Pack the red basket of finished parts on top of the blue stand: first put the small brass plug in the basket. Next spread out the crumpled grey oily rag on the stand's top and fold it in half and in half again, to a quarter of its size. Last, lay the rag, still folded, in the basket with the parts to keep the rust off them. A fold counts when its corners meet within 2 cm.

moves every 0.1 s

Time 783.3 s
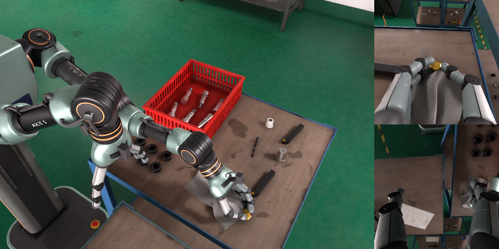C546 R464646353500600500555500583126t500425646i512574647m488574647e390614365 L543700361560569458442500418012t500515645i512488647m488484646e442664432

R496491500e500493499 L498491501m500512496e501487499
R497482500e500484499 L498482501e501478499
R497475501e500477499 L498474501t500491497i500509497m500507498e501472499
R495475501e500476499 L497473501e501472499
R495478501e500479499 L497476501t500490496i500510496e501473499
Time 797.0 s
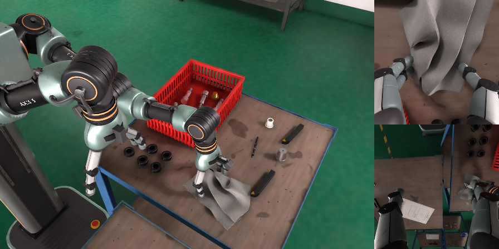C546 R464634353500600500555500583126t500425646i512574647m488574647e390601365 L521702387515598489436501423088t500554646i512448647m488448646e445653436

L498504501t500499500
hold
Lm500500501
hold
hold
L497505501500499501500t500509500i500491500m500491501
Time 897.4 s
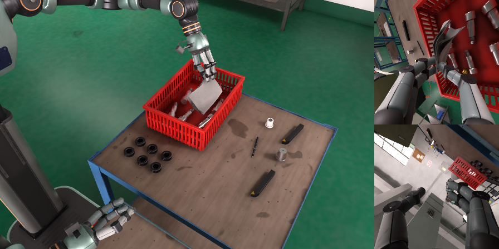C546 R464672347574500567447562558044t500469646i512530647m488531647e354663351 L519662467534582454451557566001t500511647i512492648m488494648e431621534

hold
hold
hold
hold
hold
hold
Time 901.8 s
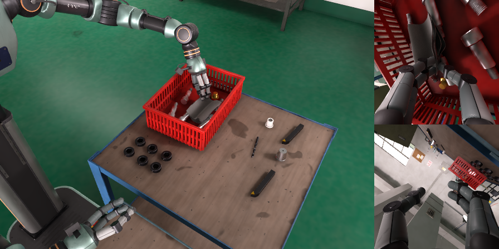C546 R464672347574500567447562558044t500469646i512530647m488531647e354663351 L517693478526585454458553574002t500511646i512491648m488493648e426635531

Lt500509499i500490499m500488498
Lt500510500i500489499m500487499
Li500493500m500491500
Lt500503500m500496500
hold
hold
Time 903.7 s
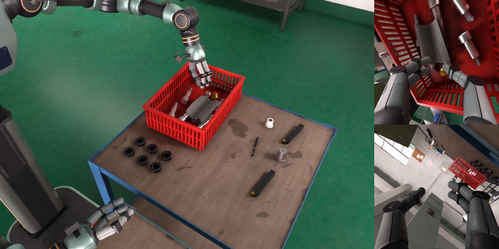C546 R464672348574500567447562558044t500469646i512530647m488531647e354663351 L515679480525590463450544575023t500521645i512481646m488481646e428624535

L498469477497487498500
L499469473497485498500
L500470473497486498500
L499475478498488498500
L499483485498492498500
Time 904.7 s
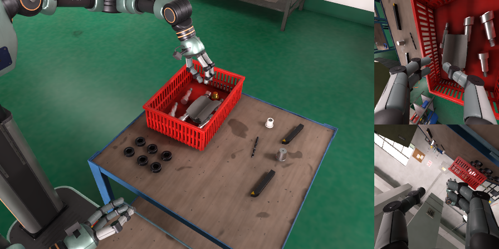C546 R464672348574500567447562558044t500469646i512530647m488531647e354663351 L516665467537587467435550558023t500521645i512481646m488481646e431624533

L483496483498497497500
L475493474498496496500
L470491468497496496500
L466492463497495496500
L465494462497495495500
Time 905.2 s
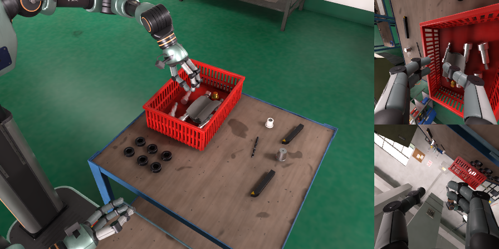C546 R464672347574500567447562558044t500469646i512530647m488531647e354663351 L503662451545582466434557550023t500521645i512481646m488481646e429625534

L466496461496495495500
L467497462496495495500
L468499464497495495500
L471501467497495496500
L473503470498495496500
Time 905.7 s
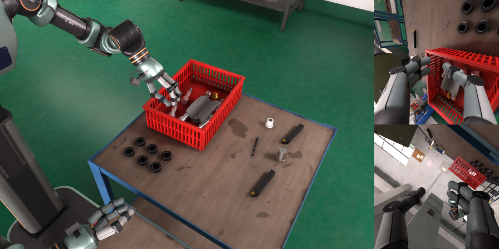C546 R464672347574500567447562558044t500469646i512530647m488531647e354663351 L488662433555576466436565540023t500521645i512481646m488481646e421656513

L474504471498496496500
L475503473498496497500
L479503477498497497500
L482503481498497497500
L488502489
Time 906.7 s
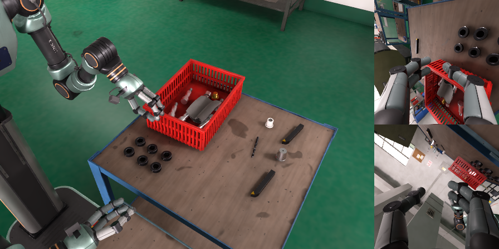C546 R464672347574500567447562558044t500469646i512530647m488531647e354663351 L477664420561572467437570534023t500521645i512481646m488481646e396676476

hold
hold
L499499500
hold
hold
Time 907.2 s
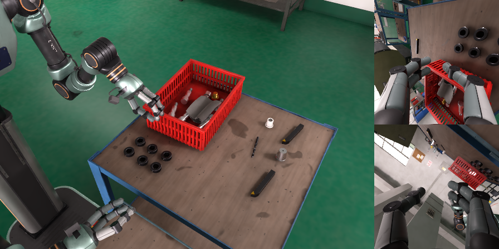C546 R464672347574500567447562558044t500469646i512530647m488531647e354663351 L477664420561572467437570534023t500521645i512481646m488481646e396676475

hold
hold
hold
hold
hold
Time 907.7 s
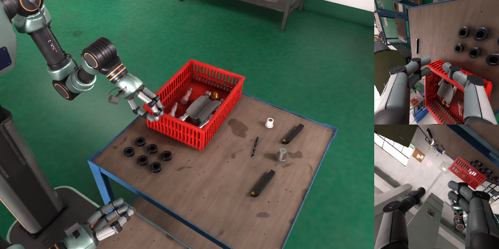C546 R464672347574500567447562558044t500469646i512530647m488531647e354663351 L477664420561572467437570534023t500521645i512481646m488481646e396676475

hold
hold
hold
hold
hold
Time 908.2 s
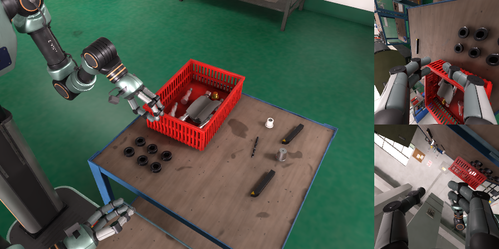C546 R464672347574500567447562558044t500469646i512530647m488531647e354663351 L477664420561572467437570534023t500521645i512481646m488481646e396676475

done
